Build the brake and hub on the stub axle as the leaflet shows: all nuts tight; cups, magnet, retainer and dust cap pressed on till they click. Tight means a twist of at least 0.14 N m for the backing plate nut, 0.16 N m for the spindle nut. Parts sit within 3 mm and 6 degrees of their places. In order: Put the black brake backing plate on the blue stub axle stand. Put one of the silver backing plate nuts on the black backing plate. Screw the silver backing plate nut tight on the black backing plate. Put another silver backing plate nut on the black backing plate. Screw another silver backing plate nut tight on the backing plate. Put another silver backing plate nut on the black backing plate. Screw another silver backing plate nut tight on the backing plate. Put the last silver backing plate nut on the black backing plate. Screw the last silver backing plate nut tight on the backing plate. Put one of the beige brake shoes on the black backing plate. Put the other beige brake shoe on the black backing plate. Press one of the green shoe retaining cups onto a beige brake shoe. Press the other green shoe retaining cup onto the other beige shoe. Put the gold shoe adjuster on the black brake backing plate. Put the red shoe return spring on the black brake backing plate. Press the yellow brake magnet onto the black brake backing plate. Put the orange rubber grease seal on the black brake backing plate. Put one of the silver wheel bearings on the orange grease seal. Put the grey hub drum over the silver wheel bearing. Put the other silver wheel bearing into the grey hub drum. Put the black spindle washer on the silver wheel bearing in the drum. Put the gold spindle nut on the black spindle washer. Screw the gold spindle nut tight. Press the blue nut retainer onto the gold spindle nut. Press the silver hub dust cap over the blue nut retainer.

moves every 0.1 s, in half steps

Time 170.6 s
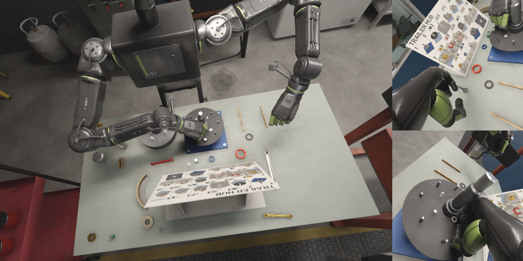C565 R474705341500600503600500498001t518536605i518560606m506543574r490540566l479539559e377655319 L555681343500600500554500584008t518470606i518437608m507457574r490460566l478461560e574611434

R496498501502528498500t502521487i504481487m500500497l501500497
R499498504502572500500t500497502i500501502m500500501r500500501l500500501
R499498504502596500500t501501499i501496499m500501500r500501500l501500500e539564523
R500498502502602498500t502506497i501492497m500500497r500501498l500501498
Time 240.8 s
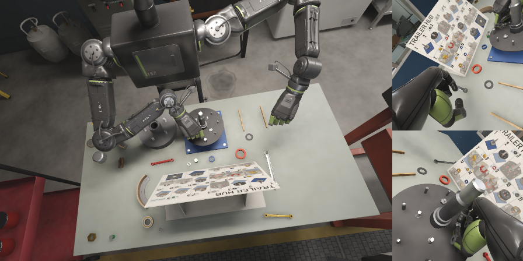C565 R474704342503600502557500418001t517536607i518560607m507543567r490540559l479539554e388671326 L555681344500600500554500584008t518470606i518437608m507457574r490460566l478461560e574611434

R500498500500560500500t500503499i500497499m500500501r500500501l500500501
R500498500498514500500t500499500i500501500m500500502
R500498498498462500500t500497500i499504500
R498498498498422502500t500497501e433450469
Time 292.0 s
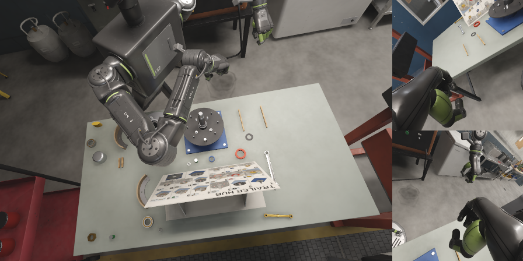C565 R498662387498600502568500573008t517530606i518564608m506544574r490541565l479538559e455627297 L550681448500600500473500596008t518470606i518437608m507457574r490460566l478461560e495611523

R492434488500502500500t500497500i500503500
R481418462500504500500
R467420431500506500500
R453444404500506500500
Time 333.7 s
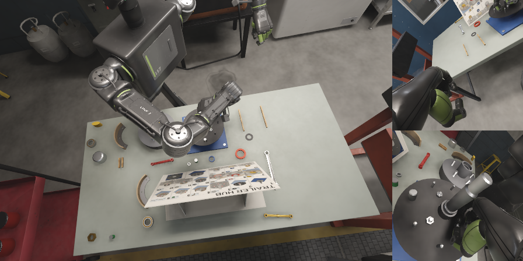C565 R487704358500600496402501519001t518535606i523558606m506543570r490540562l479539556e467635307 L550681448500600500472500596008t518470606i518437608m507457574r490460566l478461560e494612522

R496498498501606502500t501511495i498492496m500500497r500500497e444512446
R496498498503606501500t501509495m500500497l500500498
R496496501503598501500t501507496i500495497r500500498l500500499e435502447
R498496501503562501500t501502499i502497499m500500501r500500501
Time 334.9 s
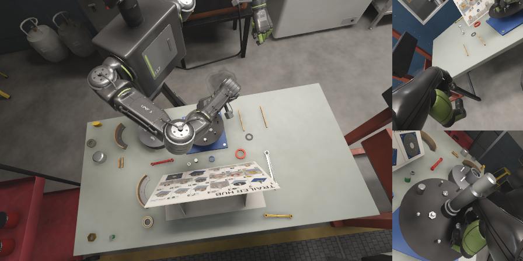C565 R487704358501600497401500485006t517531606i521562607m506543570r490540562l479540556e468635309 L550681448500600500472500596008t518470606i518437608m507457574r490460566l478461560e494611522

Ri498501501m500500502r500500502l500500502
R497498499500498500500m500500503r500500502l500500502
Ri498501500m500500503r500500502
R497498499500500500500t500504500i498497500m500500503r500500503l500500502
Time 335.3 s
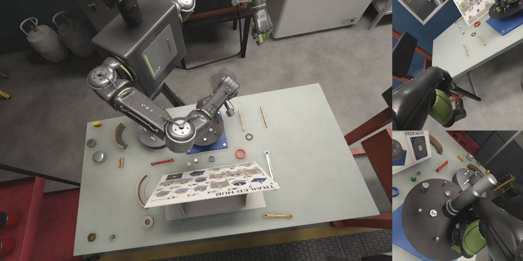C565 R487704358501600497402500482007t517531606i519563607m506543573r490540564l479539558e469635311 L550681448500600500472500596008t518470606i518437608m507457574r490460566l478461560e494611522

R497498499500498500500t501506498i500495498m500500501r500500501
R497498499500504500500t500503500i500497500m500500501r500500501
R497498499500540500500t501506497i501495497m500500499r500500499
R496498501500580500500t502513493i502489494m500500497r500500497l500500497e473508467
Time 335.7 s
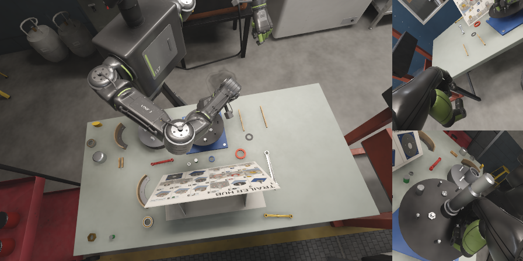C565 R487704358500600497400500501001t518534606i519559606m506543573r490540565l478540559e468635309 L550681448500600500472500596008t518470606i518437608m507457574r490460566l478461560e494611522

R496498501501600502500t502513493l501500497
R497498499501604502500t501514493i502489494m500500497r500500497
R497496499502604499500t501512494i502490495m500500497r500500497l501501498e440506447
R497496499502596499500t501508496i502492496r500500498l500500498
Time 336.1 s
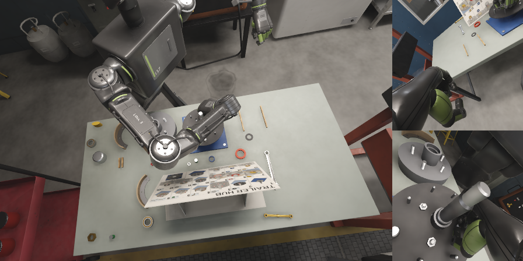C565 R487703358498600497428501569001t517535606i518559607m507543569r491540561l479540555e457637298 L550681448500600500472500596008t518470606i518437608m507457574r490460566l478461560e494611522

R497496499503560501500t501503499i501497499m500500501r500500501l500499500
R496498501501512502500t501498500i500501500l500499501
R496500501499460498500t501496500i499503499m500500502e528496520
R496500501499422498500
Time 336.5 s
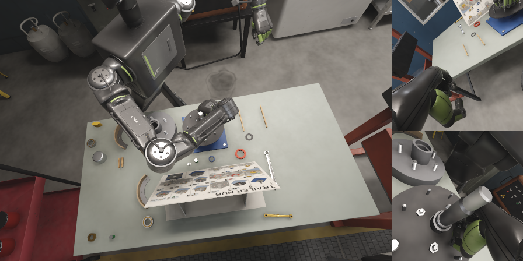C565 R487704358498600497425500566004t518532606i518560607m507543571r491540562l479539556e455637296 L550681448500600500472500596008t518470606i518437608m507457574r490460566l478461560e494611522

R497500499499404498500t500498500e563492554
R497500499499398498500i500502500m500500502r500500502l500500502
R496500498499398498500i500502501e554486555
R496500498500406500500t499503501i500497502m500500503r499500503l500500503
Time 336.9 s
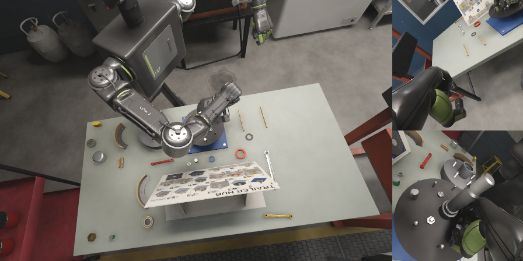C565 R487704358500600497400500498006t518531606i518563607m507543573r491540564l479539558e466636307 L550682448500600500472500596008t518470606i518437608m507457574r490460566l478461560e494611522

R496498498498440501500t500506498i500495498m500500501r499500501l500500501
R497496499497484499500t500501500i500497500m500501501r500500501l500500501
R497498499500538500500t501507497i501495497m500501499r500500499
R496498501500582500500t501513493i502490494m500500497r500500497l501501498e468508464
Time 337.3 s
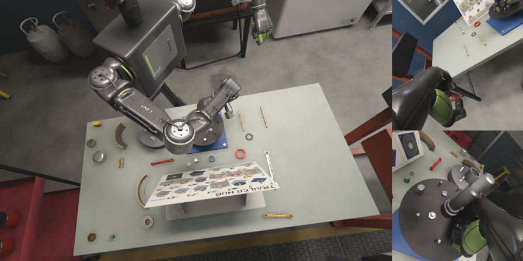C565 R487704358500600497400500501002t518534606i518559607m507544573r490540565l478539559e468635309 L550681448500600500472500596008t518470606i518437608m507457574r490460566l478461560e494611522

R496498501500602500500
R497498499501604502500t501513494i502489495m500500497r500500497l501501497
R497496499503604501500t501511495i502490496m500500497r500500497l501500498e439508445
R497496499502598499500t501508497i502493497r500500498l500500499
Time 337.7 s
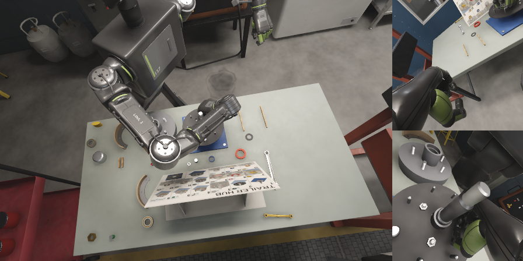C565 R487703358498600497428500569001t518535606i519559608m507544569r490540561l479540555e457637298 L550681448500600500472500596008t518470606i518437608m507457574r490460566l478461560e494611522

R497498499502560499500t500503498i500498498m500500501r500500501l500500501
R496498501501514502500t500499500i499501499m500500502
R496500501500462500500t501496500i499503499
R497500502499422498500t501497500e556494544
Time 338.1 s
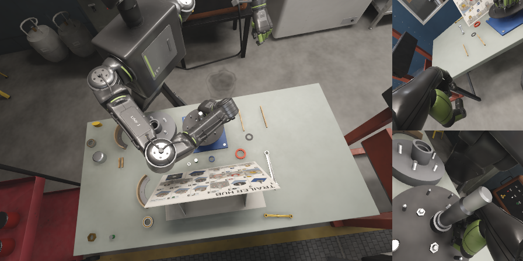C565 R487704358498600498425500566004t518533606i518560607m507543570r490540562l479540557e455638296 L550681448500600500472500596008t518470606i518437608m507457574r490460566l478461560e494611522

R497500502499404498500
R497500499499398498500i500502500m500500501r500500501l500500501e559488554
R496500498500400500500t500499500i500502501m500500502r500500502
R495500496498408501500t499503500i500498501m500500504r500500503l500499503
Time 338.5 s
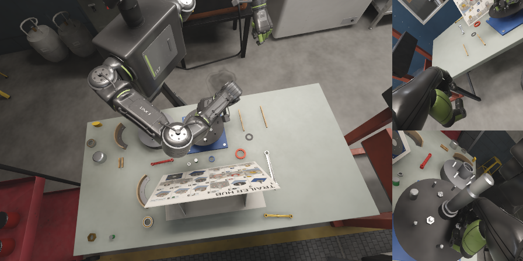C565 R487704358500600498400500499007t518531606i518563607m507543572r490540564l478540558e466636307 L550681448500600500472500596008t518470606i518437608m507457574r490460566l478461560e494611522

R496498498499442498500t500506498i500495499m500500502r500500502l501499501e525490529
R497498499499482498500t501514494i502488494m500500498r500501499l501500499
R497498499500536500500t503520488i504483489r500500497l501500497
R496500501501582502500t502517491i503487492m500500497r500500497e469514465
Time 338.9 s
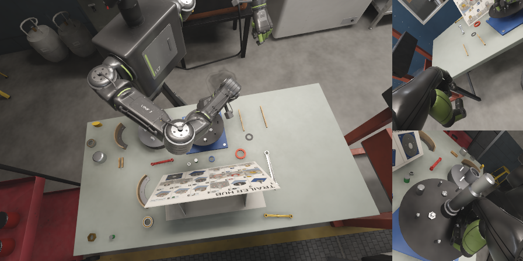C565 R487704358500600497400500501001t518534606i518559606m507543571r490540563l479539557e468635309 L550682448500600500472500596008t518470606i518437608m507457574r490460566l478461560e494610522

R496498501501600502500t501514493i502489494m500500497r500500497l501500498
R496498501500604500500t501512494i502491495m500500497r500500497l500500498e448510448
R496498501500606500500t501510494i502492495m500500497l500500498
R497498499501598502500t501507496i501494497e435504447
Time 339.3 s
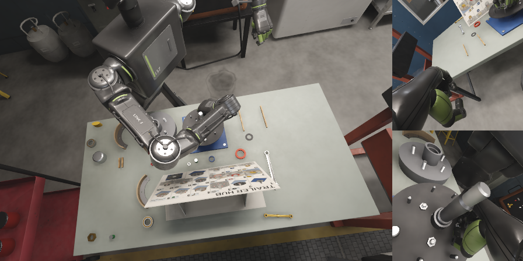C565 R487704358498600497428501569001t517535606i519559607m507543567r490540560l479539554e457638298 L550681448500600500472500596008t518470606i518437608m507457574r490460566l478461560e494611522

R496498501503560501500t500502499i500498499m500500501r500500501l501500500
R496498501502514499500t500499500i499501500l500500501
R496498501500462500500t501497500i500503500
R497500502500422500500l500500501e556494544
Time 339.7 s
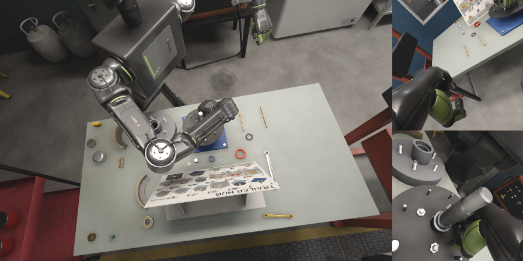C565 R487703358498600498425500566004t517533606i518561607m507543568r491540561l479539555e454638296 L550681448500600500472500596008t518470606i518437608m507457574r490460566l478461560e494611522

R498500501499404498500
R497500499499400498500
R496500498499398498500i500501500m500500502r500500501l500500501e550492553
R496500498499406498500t500499500r500500502l500500502
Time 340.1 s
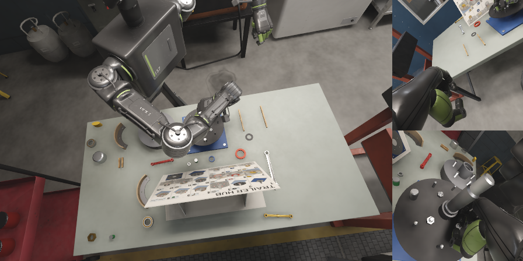C565 R487704358500600498400500498006t518532606i518562607m507543570r491540562l479539556e466636307 L550681448500600500472500596008t518470606i518437608m507457574r490460566l478461560e494611522

R496498498497442499500m500500502
hold
Rm500500502r500500501
Ri500501501m500500502r500500502l500500501
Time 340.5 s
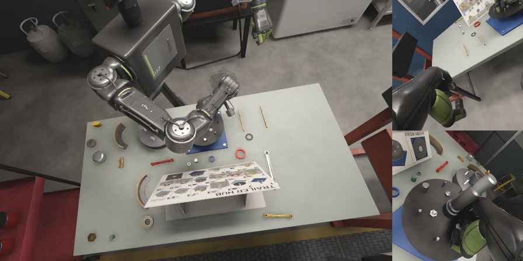C565 R487704358501600497402500481007t518531606i518563607m507543572r491540564l479539557e469635311 L550681448500600500472500596008t518470606i518437608m507457574r490460566l478461560e494611522

Rt500504501i500497501m499500503r500500503l500500502
R498498501500498500500t500506498i500495498m499500501r499501501l500500501
R498498501500504500500t500503500i500497500m500500501r499500501l500500501
R497498499500540500500t501506497i501494497m500500499r500500499l501500500e486504483
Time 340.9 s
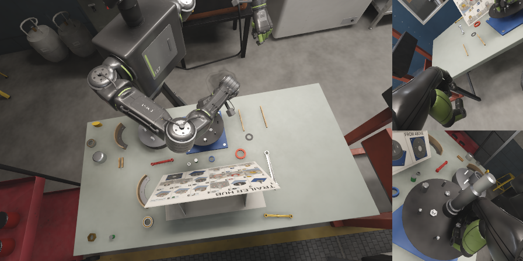C565 R487704358500600496401500486002t518534606i518559607m506543573r490540565l478539559e469635311 L550681448500600500472500596008t518470606i518437608m507457574r490460566l478461560e494611522

R496498501503580501500t501511495i502490495m500500497r500500497l501500497e467508462
R496498501503600501500t501510495i502491495
R497498499501604502500t501512494i502489494m500500497r500500497e448508448
R497498499500604500500i502490495m500500497r500500497l501500498
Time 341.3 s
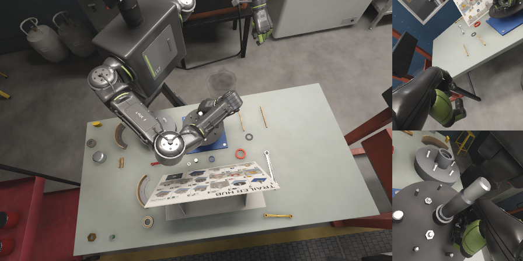C565 R487704358498600497416500555001t518535606i519559607m506543570r490540562l479539556e461637301 L550681448500600500472500596008t518470606i518437608m507457574r490460566l478461560e494611522

R497496499500596500500t500508497i501493497r500500498l500500498
R496496501503560501500t500502499i500497499m500500501r500500501l500501500
R494498499502512499500t500499500i499501500l500500501
R496500501500460500500t501496501i500504499m500500502e533494524
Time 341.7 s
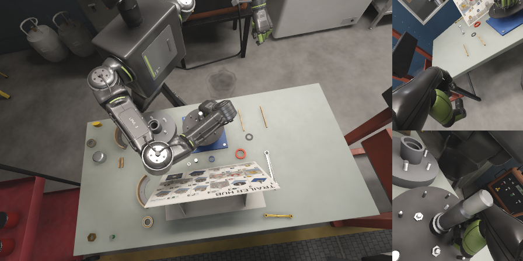C565 R487703358498600498436500577001t517534606i519559608m506543570r490540562l479540556e452638294 L550681448500600500472500596008t518470606i518437608m507457574r490460566l478461560e494611522

R497500502499422498500t501497500
R498500501499402498500
R497500499499398498500m500500501r500500501l500500501e560490556
R496500498499398498500i499501501m500500502r500500502l500500502
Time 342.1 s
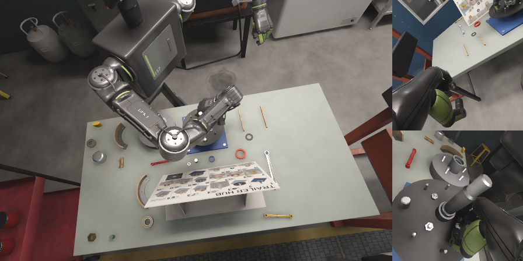C565 R487704358500600497401500517006t518532606i519562607m506543571r490540563l479539556e464637304 L550681448500600500472500596008t518470606i518437608m507457574r490460566l478461560e494611522

R495500496499406498500t499503500i499497501m500500504r500500504l500500504
R496498498497440499500t500506498i500496499m500500502r500501502l500500502e525490529
R497498499498484501500t501514494i502488494m500501498r500501498l501500499
R497498499500538500500t502520489i503484489m500500497r500500497
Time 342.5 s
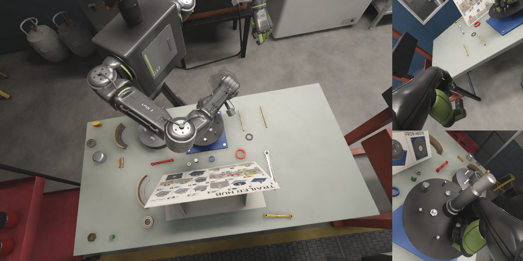C565 R487704358500600497401500485001t518534606i519559606m506544572r490541564l479539558e469635311 L550681448500600500472500596008t518470606i518437608m507457574r490460566l478461560e494610522

R496500501500582500500t502516491i503488492m500500497r500500497l501501497e468512464
R496498501501600502500t501513494i501490495m500500497r500500497
R494498499501604502500t501512494m500500497l500500498e448510448
R494498499503606501500t501510494i497492496m500500497r500500497l500500498
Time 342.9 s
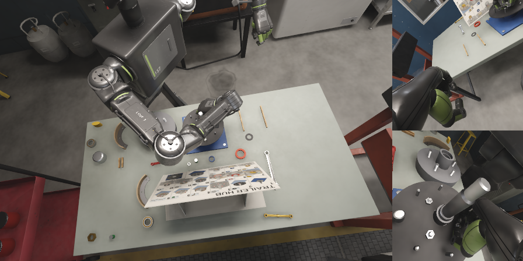C565 R487703358498600497416500554001t517535606i518559607m506543568r490540561l479540555e461637301 L550681448500600500472500596008t518470606i518437608m507457574r490460566l478461560e494611522

R497498502503598501500t502508496i501494497e435504447
R497498502501562502500t501503499i501498499m500500501r500500501l500501500
R497498502500514500500t500499500i501501500l500500501
R497500502500462500500t501497501i501503500
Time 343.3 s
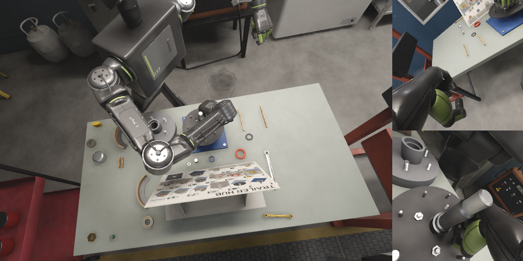C565 R487703358498600498436500577002t517534606i519559607m506543568r490540561l479540555e453638294 L550681448500600500472500596008t518470606i518437608m507457574r490460566l478461560e494611522

R497500502500422500500t500497501
R496500501499404498500e563492554
R496500498499398498500t500499500
R498500497499398498500t500500499
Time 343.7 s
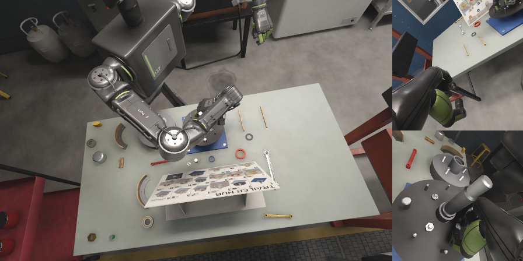C565 R487704358500600497401500516006t518531607i520562607m506543568r490540561l478540555e464637304 L550681448500600500472500596008t518470606i518437608m507457574r490460566l478461560e494611522

R496500498500408500500t500503499i498498501m500500506r500500505l500499505e545484549
R497498499500440500500t500505498i498497499m500500505r500500504l500499504
R497498499497482499500t501511495i500492496m500500501r500501501l500500501
R496498501500538500500t502516491i502487492m500500497r500500497l501500497
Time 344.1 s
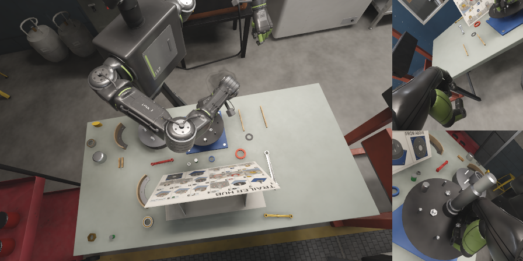C565 R487704358501600497401500485001t518534606i519559606m506543572r490541564l478540558e469635311 L550681448500600500472500596008t518470606i518437608m507457574r490460566l478461560e494611522

R496498501500582500500t502514493i502490495l501501497
R497498499501600502500t501512494i502491496m500500497r499500497l501501498e457512454
R496498501501604502500i502492496m500500497r499500497l500501498
R496498501501606502500t501510494i501493496m500500497l500500498
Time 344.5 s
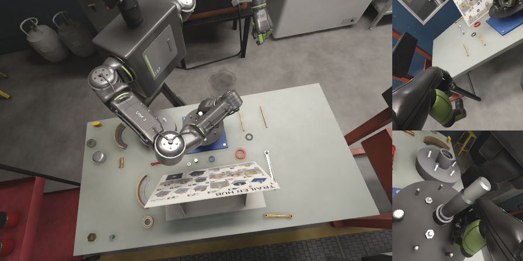C565 R487704358499600497416500554001t517535606i519559607m506543568r490540560l479541555e461637301 L550681448500600500472500596008t518470606i518437608m507457574r490460566l478461560e494611522

R496498501501600502500t501507496i500495497r500500498e431508445
R496496501503560501500t500502499i500498499m500500501r500500501l500500501
R496496501500514500500t500499500i500501500m500500502
R497498502500462500500t500497501i500503500
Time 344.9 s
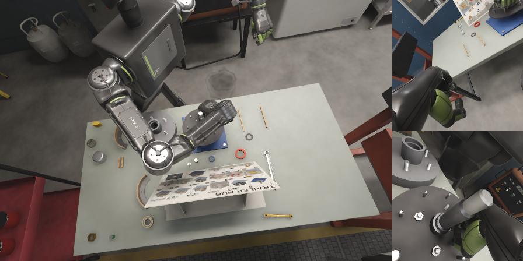C565 R487703358498600498436500577002t517534606i519559607m506543568r490540561l478540555e452638294 L550681448500600500472500596008t518470606i518437608m507457574r490460566l478461560e494611522

R497500502499424498500t501497501i500504500e556494544
R497502499499404498500
R496500498499398498500t500499499l501500500
R496500498500400500500t500500499e550492553
